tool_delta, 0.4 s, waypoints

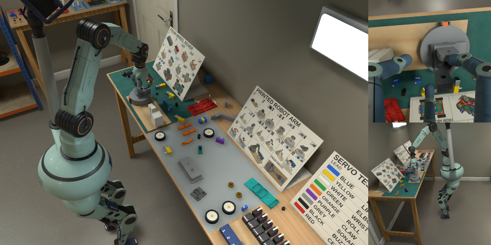R -247 1026 1334, -6 100 4, 9 -4 99, 64, tips 0 -40 146, 35 20 145, -35 20 147. Base. Camera 2008, -1 70 71, 100 1 0

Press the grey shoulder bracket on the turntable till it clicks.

R498499510501499500501t500499500i501500502m500500500 B500500500
